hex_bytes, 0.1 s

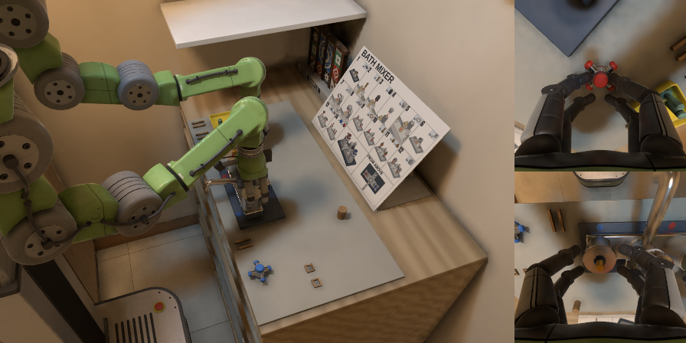R -17 797 692, 0 100 0, -32 0 95, 52, tips 18 -34 146, 18 34 146, -18 34 146, -18 -35 146. L -21 860 963, 0 100 0, -90 0 44, 22, tips 18 19 147, 18 -19 148, -18 -14 147, -18 15 146. Base. Camera 896, 0 72 69, 100 0 0

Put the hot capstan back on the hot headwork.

8027FD75A8008008008EB80180680D800800800800800800800800800806800802800800800F3F8007A67E88008707CD8008727D48007867D4800800800
